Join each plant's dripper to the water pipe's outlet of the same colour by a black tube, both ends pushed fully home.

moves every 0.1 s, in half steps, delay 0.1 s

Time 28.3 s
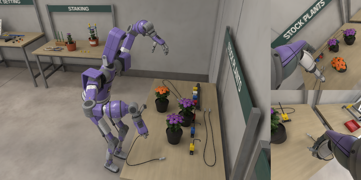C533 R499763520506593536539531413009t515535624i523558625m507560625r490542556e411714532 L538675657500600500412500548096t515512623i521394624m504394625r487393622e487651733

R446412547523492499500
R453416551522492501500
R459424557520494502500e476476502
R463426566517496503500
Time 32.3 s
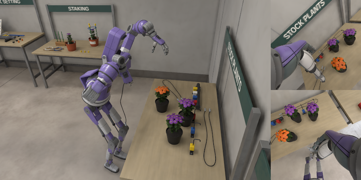C533 R476700593500572569540563433009t515535624i523558625m506559625r490543556e418689535 L538675657500600500412500548096t515512623i521394624m504394625r487393622e487650733

hold
hold
hold
hold
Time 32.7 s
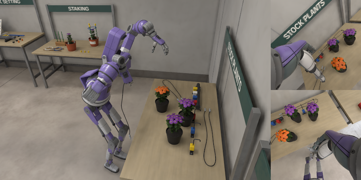C533 R476700593500572569540563433009t515535624i523558625m506559625r490543556e418689535 L538675657500600500412500548096t515512623i521394624m504394625r487393622e487650733

hold
hold
hold
hold
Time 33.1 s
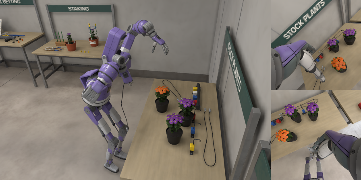C533 R476700593500572569540563433009t515535624i523558625m506559625r490543556e418689535 L538675657500600500412500548096t515512623i521394624m504394625r487393622e487650733

hold
hold
hold
hold
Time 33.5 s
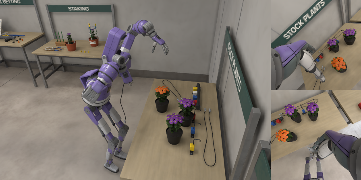C533 R476700593500572569540563433009t515535624i523558625m506559625r490543556e418689535 L538675657500600500412500548096t515512623i521394624m504394625r487393622e487650733

hold
hold
hold
hold
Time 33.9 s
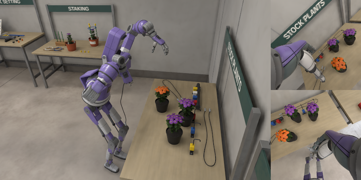C533 R476700593500572569540563433009t515535624i523558625m506559625r490543556e418689535 L538675657500600500412500548096t515512623i521394624m504394625r487393622e487650733

hold
hold
hold
hold
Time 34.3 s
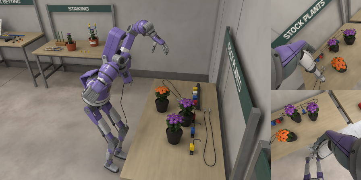C533 R476700593500572569540563433009t515535624i523558625m506559625r490543556e418689535 L538675657500600500412500548096t515512623i521394624m504394625r487393622e487650733

hold
hold
hold
hold
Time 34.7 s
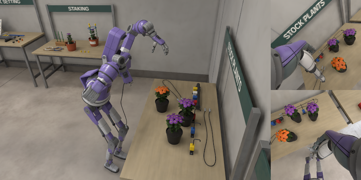C533 R476700593500572569540563433009t515535624i523558625m506559625r490543556e418689535 L538675657500600500412500548096t515512623i521394624m504394625r487393622e487650733

hold
hold
hold
hold
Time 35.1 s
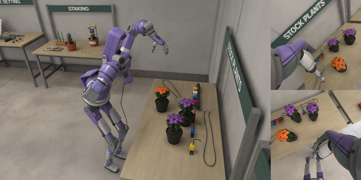C533 R476700593500572569540563433009t515535624i523558625m506559625r490543556e418689535 L538675657500600500412500548096t515512623i521394624m504394625r487393622e487650733

hold
hold
hold
hold
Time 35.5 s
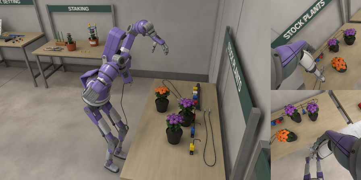C533 R476700593500572569540563433009t515535624i523558625m506559625r490543556e418689535 L538675657500600500412500548096t515512623i521394624m504394625r487393622e487650733

hold
hold
hold
hold
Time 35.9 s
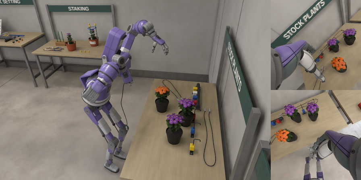C533 R476700593500572569540563433009t515535624i523558625m506559625r490543556e418689535 L538675657500600500412500548096t515512623i521394624m504394625r487393622e487650733

hold
hold
hold
Rt503516494i499492497m499492497
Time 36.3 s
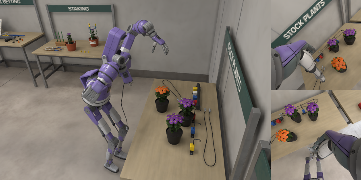C533 R476700593500572569540563433009t515535624i523558625m506559625r490543556e418689535 L538675657500600500412500548096t515512623i521394624m504394625r487393622e487650733

hold
hold
hold
hold
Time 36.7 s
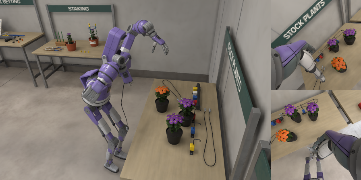C533 R476700593500572569540563433008t515535624i524559625m505559625r490543556e418689535 L538675657500600500412500548096t515512623i521394624m504394625r487393622e487650733

hold
hold
hold
hold
R491490483497496494500
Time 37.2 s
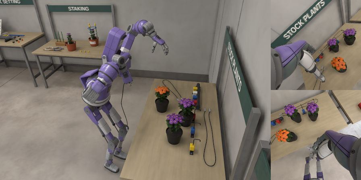C533 R476700593500572569540563433008t515535624i524559625m505559625r490543556e418689535 L538675657500600500412500548096t515512623i521394624m504394625r487393622e487650733

R480478461493492487500
R468466438491488479500
R461460423490484474500e425518494
R454454414489484471500e416520498
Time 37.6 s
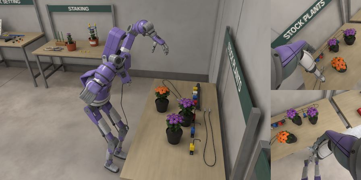C533 R472695583504576565551555434008t515535624i524559625m505559625r490543556e407692534 L538675657500600500412500548096t515512623i521394624m504394625r487393622e487650733

R451450415489484471500
R451450412492484470500
R452454411494486469500
R450454410496486470500
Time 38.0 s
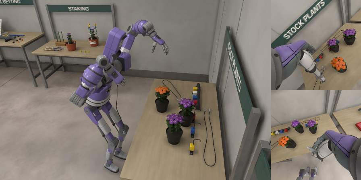C533 R462685565514578562569537438008t515535624i524559625m505559625r490543556e392697534 L538675657500600500412500548096t515512623i521394624m504394625r487393622e487651733

R448454409496486470500
R454454414500488472500
R461456418501490473500
R471464433501492478500
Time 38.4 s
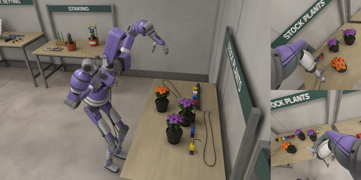C533 R452675545525574563581520444008t515535624i524559625m505559625r490543556e385700536 L538675657500600500412500548096t515512623i521394624m504394625r487393622e487651733

R482478455501496487500
R491488479501498494500
R498496495
hold
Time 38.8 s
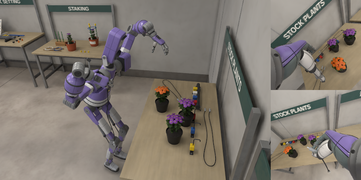C533 R449671537530571564584513447008t515535624i524559625m505559625r490543556e385700536 L538675657500600500412500548096t515512623i521394624m504394625r487393622e487651733

hold
Rt501516495m500493497
B501501500
B504504500
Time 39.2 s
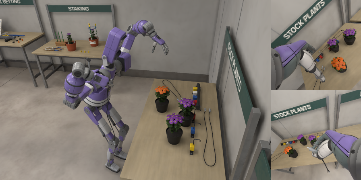C533 R449671537529571564584513447008t515535624i524558625m505559625r490543556e385700536 L538675657500600500412500548096t515512623i521394624m504394625r487393622e487651733

B509509500
R503500502 B514515499
B519521499
B523525499
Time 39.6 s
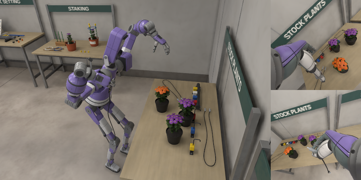C533 R455671539530571564584513447008t515535624i524558625m505559625r490543556e392700538 L544675658500600500412500548096t515512623i521394624m504394625r487393622e494651735

B527529499
B531532499
B533535499
B534536499
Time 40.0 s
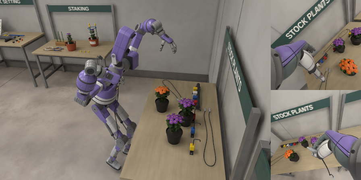C533 R471671544530571564584513447008t515535624i524558625m505559625r490543556e409700544 L561675664500600500412500548096t515512623i521394624m504394625r487393622e512651741

B535537499
B535537499
B533535499
B532534499
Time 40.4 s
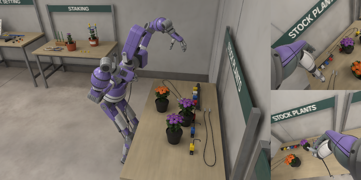C533 R489671550530571564583513447008t515535624i524558625m505559625r490543556e424700549 L579675669500600500412500548096t515512623i521394624m504394625r487393622e528651746

B529531499
B526528499
B522524499
B517518499
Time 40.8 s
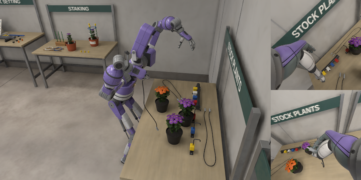C533 R507671556530571564583513446008t515535624i524558625m505559625r490543556e442700555 L597675675500600500413500549096t515512623i521394624m504394625r487393622e546651751

B513514499
B508508500
hold
hold
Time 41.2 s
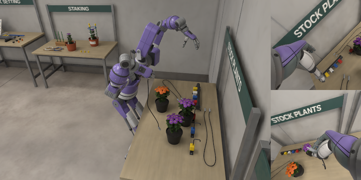C533 R515671558530571564583513446008t515535624i524558625m505559625r490543556e450700558 L606675677500600500413500549096t515512623i521394624m504394625r487393622e554651754

hold
hold
hold
hold
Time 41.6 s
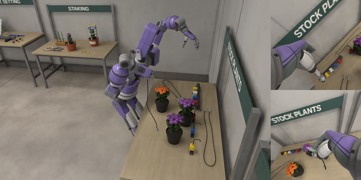C533 R514671558530571564583513446008t515535624i524558625m505559625r490543556e450700558 L605675677500600500413500549096t515512623i521394624m504394625r487393622e554651753

hold
hold
R501502503
R513510514500498504500
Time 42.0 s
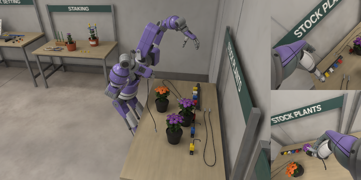C533 R514671558530571564583513446008t515535624i524558625m505559625r490543556e450700558 L605675677500600500413500549096t515512623i521394624m504394625r487393622e554651753

R526520531500496512500
R544532552501494519500
R557540566501494523500
R561542571500494528500
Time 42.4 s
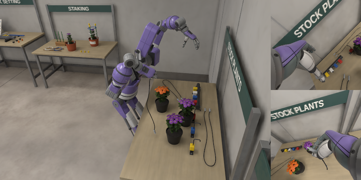C533 R521676566521573565583522449008t515535624i524558625m505559625r490543556e454699556 L605675677500600500413500549096t515512623i521394624m504394625r487393622e554651753

R562544574502496529500
R560546577503498527500
R557548578502500524500e553484496
R557550569501504523500
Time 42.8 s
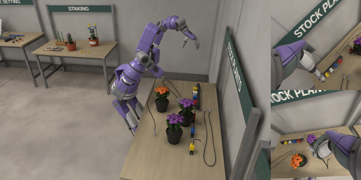C533 R533686583504575566578539451008t515535624i524558625m505559625r490543556e466697555 L605675677500600500413500549096t515512623i521394624m504394625r487393622e554651753

R560554561500508521500
R563564559500512521500
R563572559498514520500
R563574556497518517500
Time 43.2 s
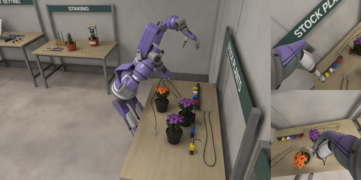C533 R544697595496575566569549447008t515535624i524558625m505559625r490543556e475696554 L605675677500600500413500549096t515512623i521394624m504394625r487393622e554651753

R563572556497520514500e561498507
R561570551496522511500
R559570547496524511500
R559574542493526512500
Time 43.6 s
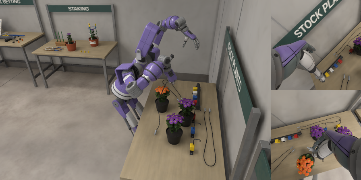C533 R557712607497576564555555437008t515535624i524558625m505559625r490543556e489696556 L605675677500600500413500549096t515512623i521394624m504394625r487393622e554650754

R559578542493526512500
R559578542494526510500
R561578543496526511500
R565578544496526511500e580512538
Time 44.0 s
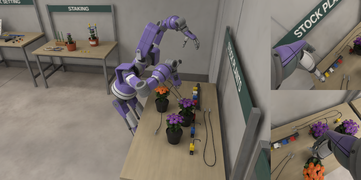C533 R570728616501579561537557426008t515535624i524558625m505559625r490543556e504699560 L605675677500600500413500549096t515512623i521394624m504394625r487393622e554651753

R565578544496526511500e580512545
R563578543498526512500
R561578542499526511500
R551580540500524512500
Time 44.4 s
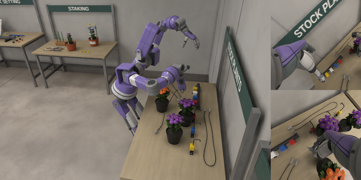C533 R585747626505581559514558420008t515535624i524558625m505559625r490543556e525704571 L605675677500600500413500549096t515512623i521394624m504394625r487393622e554651753

R542586540503524511500
R536590541505524507500
R529594542506522506500
R521600544509522505500
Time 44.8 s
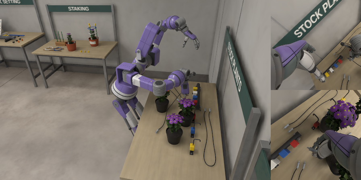C533 R594766635509580559496560420008t515535624i524558625m505559625r490543556e534714581 L605675677500600500413500549096t515512623i521394624m504394625r487393622e554651753

R515600543511520504500
R513596535510518503500
R514588524506514501500
R516566512504508500500
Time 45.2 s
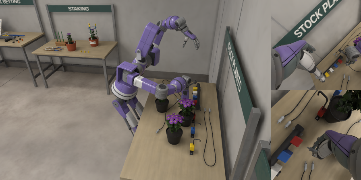C533 R598786644515576563483565426008t515535624i524558625m505559625r490543556e537727587 L605675677500600500413500549096t515512623i521394624m504394625r487393622e554651753

R517542503
R510518499
R503506499
hold
